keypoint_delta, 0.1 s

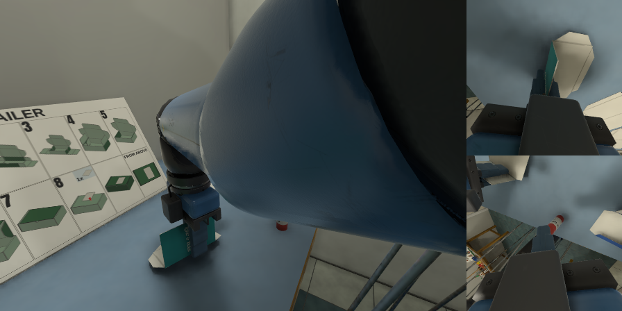R 82 196 432, -17 84 -52, 25 55 80, 0. L -70 285 301, 0 100 0, -62 0 79, 4. Base. Camera 321, -1 35 94, 100 2 0

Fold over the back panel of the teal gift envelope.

R500500500499497496501502503 L497470498504500500495501504 B500500500
